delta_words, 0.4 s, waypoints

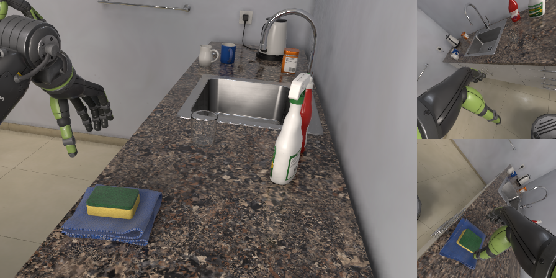R -219 316 612, 17 98 -1, 4 0 100, 89, tips 15 -5 124, 21 98 125, 4 99 125, -12 99 121, -28 98 106. L -475 218 950, 0 100 1, -82 1 -58, 96, tips 15 12 123, 21 -106 124, 4 -106 125, -13 -107 122, -28 -104 102. Camera 504, 3 45 89, 100 -6 0

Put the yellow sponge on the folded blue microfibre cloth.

R left 7 up 8 near 1 tipaway 0 close 1t500500500i500500500m500500500r500500500l500502500 L right 0 tipaway 0
